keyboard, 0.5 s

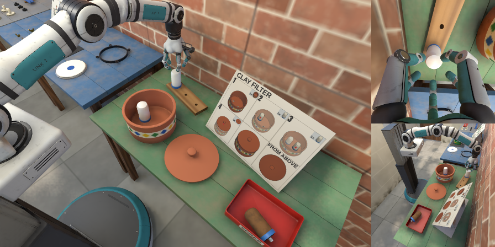R -51 647 899, 0 100 0, -100 0 1, 62, tips 0 -39 147, 37 -12 147, 23 31 146, -23 31 147, -36 -12 146. Base. Camera 805, 0 78 62, 100 0 0

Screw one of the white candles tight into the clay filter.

> a1 f17 s3 x2 thumb 0 1 0 index -1 0 0 middle 0 -1 0 ring 1 -1 0
